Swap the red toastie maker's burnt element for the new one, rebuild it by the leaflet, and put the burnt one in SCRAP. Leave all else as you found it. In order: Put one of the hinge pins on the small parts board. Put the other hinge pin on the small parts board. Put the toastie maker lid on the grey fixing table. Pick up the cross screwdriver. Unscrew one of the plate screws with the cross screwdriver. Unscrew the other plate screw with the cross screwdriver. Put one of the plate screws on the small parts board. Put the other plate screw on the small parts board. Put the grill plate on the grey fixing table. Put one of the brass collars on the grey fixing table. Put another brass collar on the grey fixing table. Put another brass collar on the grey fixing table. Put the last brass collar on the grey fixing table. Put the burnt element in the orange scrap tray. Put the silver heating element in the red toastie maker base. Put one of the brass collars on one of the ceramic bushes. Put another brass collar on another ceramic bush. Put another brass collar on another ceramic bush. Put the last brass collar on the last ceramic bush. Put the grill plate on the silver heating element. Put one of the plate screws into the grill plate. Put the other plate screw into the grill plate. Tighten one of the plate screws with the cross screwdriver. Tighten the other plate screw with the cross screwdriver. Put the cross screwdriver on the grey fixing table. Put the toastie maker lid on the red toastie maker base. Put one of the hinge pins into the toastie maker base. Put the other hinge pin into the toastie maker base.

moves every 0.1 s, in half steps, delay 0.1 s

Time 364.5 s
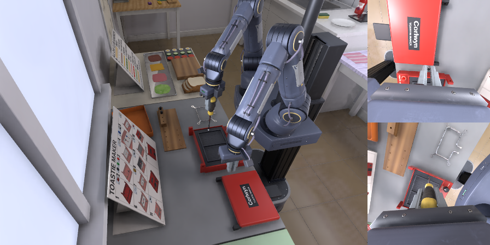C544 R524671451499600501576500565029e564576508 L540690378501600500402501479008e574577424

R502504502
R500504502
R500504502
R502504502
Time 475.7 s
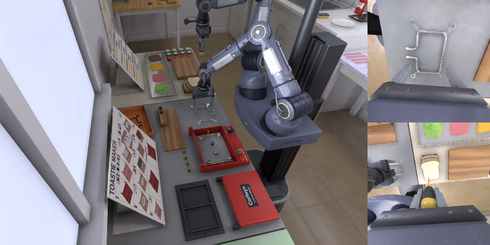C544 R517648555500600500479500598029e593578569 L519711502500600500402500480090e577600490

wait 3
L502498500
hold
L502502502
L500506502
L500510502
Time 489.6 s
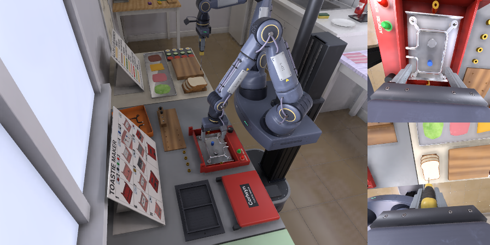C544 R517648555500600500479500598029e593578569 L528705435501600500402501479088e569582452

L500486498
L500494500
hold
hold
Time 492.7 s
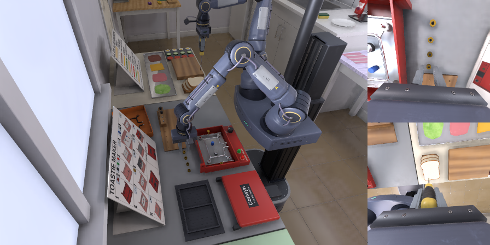C544 R517648555500600500479500598029e593578569 L493712422500600500402500479024e545600445

L502510500
L502512500
L502514500
L500512500498498500500
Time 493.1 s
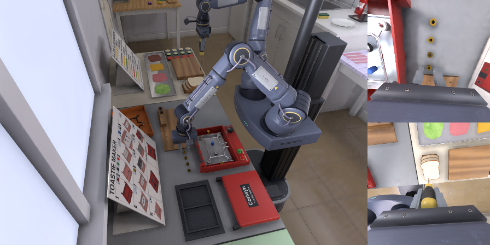C544 R517648555500600500479500598029e593578569 L493715422500600500402501479024e544601445

L500510500
L500506500
L502502500
hold
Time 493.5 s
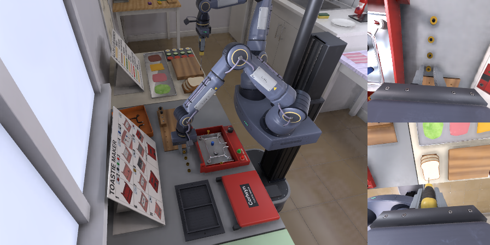C544 R517648555500600500479500598029e593578569 L493717422501600499402501478024e543603446

hold
L502498498500500500476
hold
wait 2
L502500500
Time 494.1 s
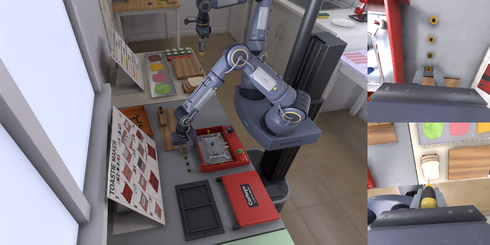C544 R517648555500600500479500598029e593578569 L493717422501600499402501478013e543603446

hold
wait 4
L502494498
L502484498
L500468500502502502500
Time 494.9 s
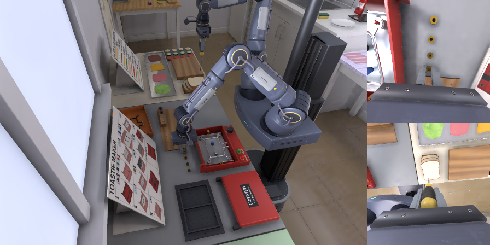C544 R517648555500600500479500598029e593578569 L493716422501600499402501478013e544602446

L500454500
L502442500
L504436501
L512434502e533468511
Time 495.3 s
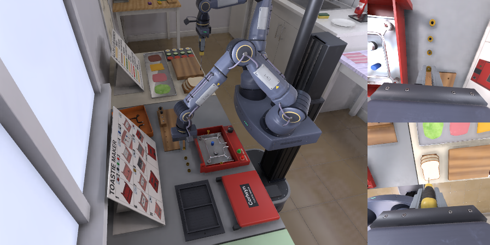C544 R517648555500600500479500598029e593578569 L493706422500600500402500479013e549596446

L521440507
L538456517
L551470527
L556484530
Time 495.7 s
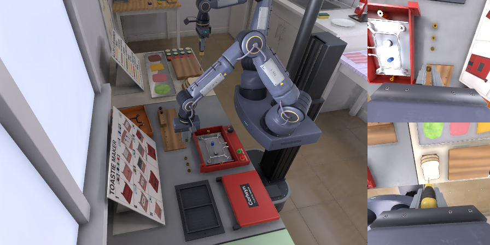C544 R517648555500600500479500598029e593578569 L498696425500600500402500479013e558589449

L558492530
L560498531
L562500531
L562502531
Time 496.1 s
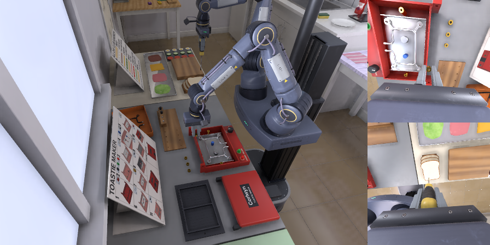C544 R517648555500600500479500598029e593578569 L510694432500600500402500479013e566583452

L560502531
L559500528
L559500528
L561500529
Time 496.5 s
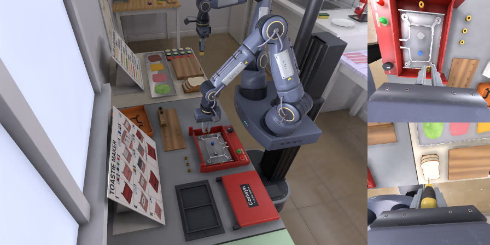C544 R517648555500600500479500598029e593578569 L522695438500600500402500479013e575579454

L562502531
L560508531
L553518526
L538530517
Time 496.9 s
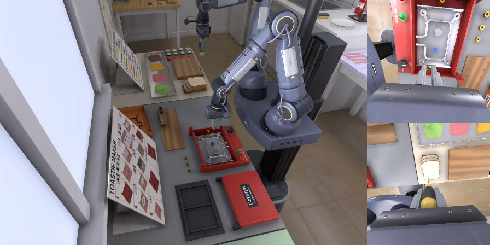C544 R517648555500600500479500598029e593578569 L534696444500600500402500479013e582577456

L523538509
L510534503
L504522503
hold
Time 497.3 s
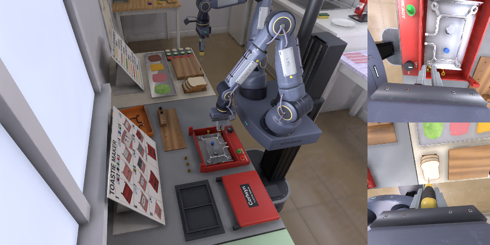C544 R517648555500600500479500598029e593578569 L537703446500600500402500479013e578579457

hold
hold
L500500498
L500504498
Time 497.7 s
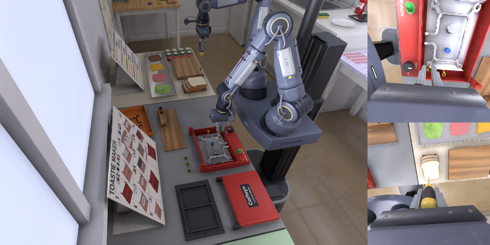C544 R517648555500600500479500598029e593578569 L537704447500600500402500479013e578579457

L498506498
L498508498
L498508498
L500508500
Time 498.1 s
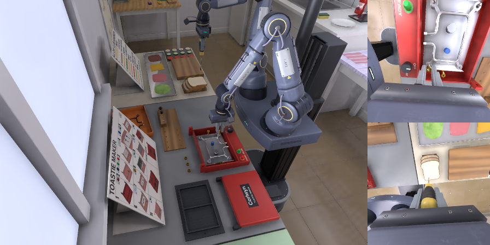C544 R517648555500600500479500598029e593578569 L537706446500600500402500479013e576580457

L500508500
L500508500
L502508500
L502508500
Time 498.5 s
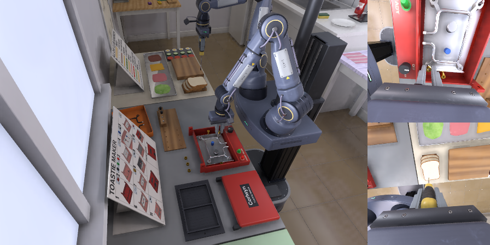C544 R517648555500600500479500598029e593578569 L536707447500600500402500479013e574581457

L502508498
L502508498
L502500498
hold
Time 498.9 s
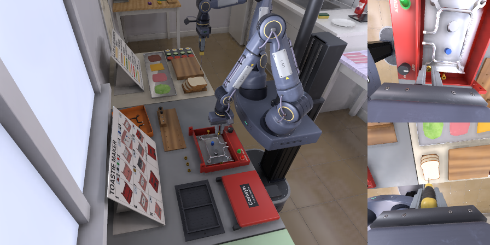C544 R517648555500600500479500598029e593578569 L536708447500600500402500479013e573581457

hold
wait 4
L504498499
hold
L505500497
